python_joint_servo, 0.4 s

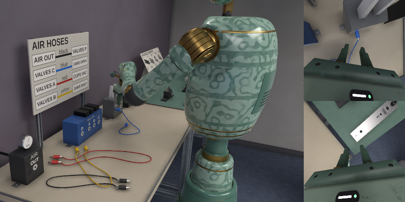R joints -20 66 5 128 71 -94 71, 338 -429 149, 30 -16 -94, -17 -98 11, 34. L joints 45 10 -51 81 61 -95 64, 535 29 117, 32 -22 -92, -23 -96 15, 34. Torso joints 433. Base. Camera -381 1147 625, 52 -79 -32, -82 -56 6
right.servo_j([-0.349, 1.155, 0.079, 2.229, 1.239, -1.635, 1.244])
right.gripper.move(0.034)
left.servo_j([0.794, 0.181, -0.896, 1.409, 1.071, -1.651, 1.124])
left.gripper.move(0.034)
torso.move(0.433)
base.move(0.000, 0.000, 0.000)

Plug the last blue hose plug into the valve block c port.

right.servo_j([-0.348, 1.155, 0.078, 2.227, 1.239, -1.635, 1.243])
left.servo_j([0.701, 0.406, -0.950, 1.619, 1.241, -1.625, 0.545])
